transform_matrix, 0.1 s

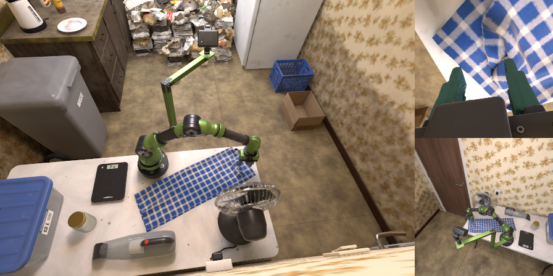R 417 311 811, 0 0 -100, -80 -60 0, 50. Camera 534 -223 1819, -32 44 -84, 78 62 3
matrix: 0.602 -0.798 -0.001 0.417 -0.798 -0.602 0.003 0.311 -0.003 -0.001 -1.000 0.811; gripper: 0.050

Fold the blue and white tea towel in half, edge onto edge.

matrix: 0.643 -0.766 -0.001 0.417 -0.766 -0.643 0.003 0.310 -0.003 -0.001 -1.000 0.808
